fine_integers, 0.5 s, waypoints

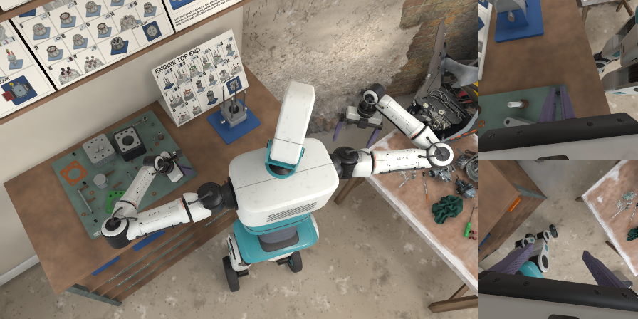R 197 -388 179, -18 10 -98, -50 -87 0, 128. L 320 285 33, 16 -48 -87, -95 -32 0, 11. Base. Camera -369 290 1465, 43 -14 -89, -28 -96 2
19656,-38824,17893,-29695,7930,3066,12800,32011,28525,3284,22507,-16159,5985,1059,0,0,0

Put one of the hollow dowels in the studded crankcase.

19689,-38780,17892,-29658,8047,3086,12800,32134,28479,7312,22591,-16118,6065,0,-12,4,-3
